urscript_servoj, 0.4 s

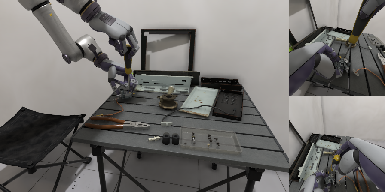R joints -29 79 72 100 -59 -8, 585 15 186, 46 15 -88, 25 -97 -4, 18, tips 14 34 136, 24 69 138, 5 68 137, -11 28 71. L joints 17 95 61 -112 -35 83, 602 62 23, -30 -55 -78, -88 48 1, 30, tips 18 -29 136, 24 -73 137, 5 -79 137, -11 -28 70. Camera 145 -487 320, 66 63 -40, 69 -72 -1
servoj([-0.4999, 1.3817, 1.2526, 1.7393, -1.0271, -0.1350]) # right
rq_move(210) # right
set_thumb([0.014, 0.034, 0.136]) # right
set_index([0.024, 0.069, 0.138]) # right
set_middle([0.005, 0.068, 0.137]) # right
set_ring([-0.011, 0.028, 0.071]) # right
servoj([0.2968, 1.6517, 1.0727, -1.9533, -0.6051, 1.4558]) # left
rq_move(182) # left
set_thumb([0.018, -0.029, 0.136]) # left
set_index([0.024, -0.073, 0.137]) # left
set_middle([0.005, -0.079, 0.137]) # left
set_ring([-0.011, -0.028, 0.070]) # left

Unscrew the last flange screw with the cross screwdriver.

servoj([-0.4163, 1.2541, 1.6503, 0.9005, -0.7165, -0.0107]) # right
rq_move(246) # right
set_thumb([0.016, 0.059, 0.127]) # right
set_index([0.023, 0.057, 0.134]) # right
set_middle([0.005, 0.055, 0.132]) # right
servoj([0.2984, 1.6630, 1.0655, -1.9498, -0.6050, 1.4463]) # left
rq_move(218) # left
set_thumb([0.013, -0.048, 0.131]) # left
set_index([0.025, -0.069, 0.136]) # left
set_middle([0.004, -0.062, 0.131]) # left
set_ring([-0.011, -0.028, 0.071]) # left
